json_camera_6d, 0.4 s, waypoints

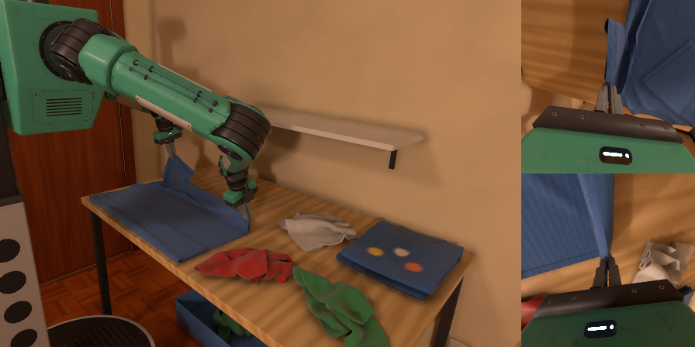R -47 142 1190, 19 83 52, 67 -50 55, 4. L -383 -79 1516, 11 88 46, -68 40 -61, 4. Base. Camera 584, 4 -95 -32
{"right": {"position": [-0.047, 0.142, 1.190], "rotation": [-0.718, -0.240, 0.653, 0.669, -0.498, 0.552], "gripper": 0.004}, "left": {"position": [-0.383, -0.079, 1.516], "rotation": [0.721, 0.252, -0.645, -0.685, 0.402, -0.608], "gripper": 0.004}, "base": [0.000, 0.000, 0.000]}

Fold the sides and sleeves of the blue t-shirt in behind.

{"right": {"position": [-0.058, 0.147, 1.180], "rotation": [-0.717, -0.244, 0.653, 0.658, -0.545, 0.520], "gripper": 0.003}, "left": {"position": [-0.431, -0.068, 1.467], "rotation": [0.721, 0.258, -0.643, -0.673, 0.483, -0.561], "gripper": 0.003}, "base": [0.000, 0.000, 0.000]}
